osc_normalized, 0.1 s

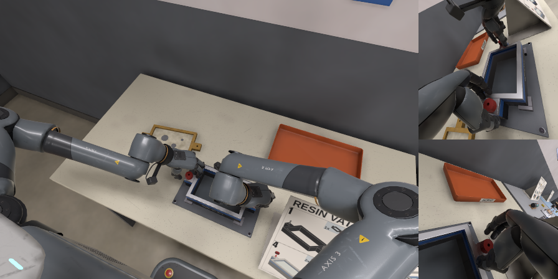R 444 -173 943, 0 0 -100, 59 -81 0, 46, tips 17 15 123, 26 78 125, 6 78 125, -13 40 66. L 444 64 942, -1 1 -100, -57 82 1, 46, tips 17 -15 123, 26 -78 125, 6 -78 125, -13 -40 67. Base. Camera 156 -164 1699, 50 24 -83, 39 -92 -3

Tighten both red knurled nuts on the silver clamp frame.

[0.005, -0.002, -0.005, 0.004, 0.003, 0.322, 0.05, 0.000, 0.000, 0.000, 0.000, 0.000, 0.000, 0.000, 0.000, 0.000, 0.000, 0.000, 0.000, 0.004, -0.001, 0.001, -0.004, 0.001, 0.332, 0.03, 0.000, 0.000, 0.000, 0.000, 0.000, 0.000, 0.000, 0.000, 0.000, 0.000, 0.000, 0.000, 0.000, 0.000, 0.000]
